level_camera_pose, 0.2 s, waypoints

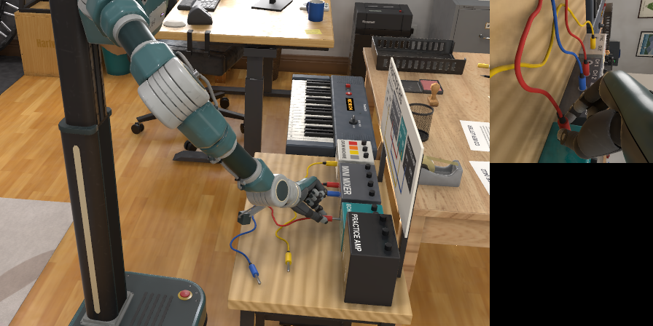R 198 791 1169, 73 68 2, 4 -7 100, 2, tips 15 35 125, 16 58 126, 7 45 63, -10 43 56, -22 42 51. Base. Camera 832, 1 49 87, 100 -2 0
R550698542573568502504493600002t500500500i500500500m500500500r500500500l500500500 B500500500

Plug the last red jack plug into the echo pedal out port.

R551697542574568502504493600001t501511497i501491497m500500499
